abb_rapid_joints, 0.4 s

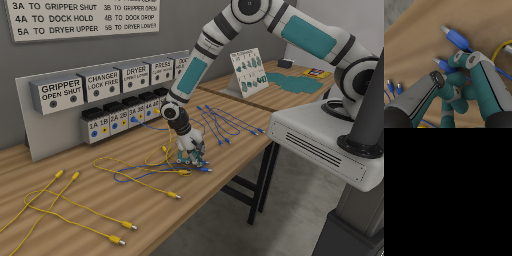R joints -39 59 96 -14 55 24, 418 223 16, -23 -45 -86, 85 34 -41, 32, tips 0 28 99, 14 -6 146, 16 22 108, -10 12 146, 14 5 118. Torso joints 784. Base. Camera -252 791 593, 71 -54 -45, -57 -82 9
MoveAbsJ [-38.7,58.6,95.6,-14.2,54.6,24.0], vmax, fine, tool0;
g_MoveTo 31.6;
Set_thumb [0.0,28.5,99.0];
Set_index [14.2,-5.6,146.1];
Set_middle [15.6,22.1,108.0];
Set_ring [-10.2,12.1,146.1];
Set_little [14.4,4.7,118.3];
Set_torso [784.1];
Set_base [0.0,0.0,0.0];

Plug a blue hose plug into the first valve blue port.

MoveAbsJ [-38.7,58.7,95.6,-14.2,54.5,23.9], vmax, fine, tool0;
g_MoveTo 14.7;
Set_thumb [0.0,27.9,100.4];
Set_index [-0.7,2.3,137.8];
Set_middle [15.6,22.2,108.2];
Set_ring [1.7,1.9,138.8];
Set_little [15.6,5.4,116.4];
Set_base [0.2,0.0,0.0];
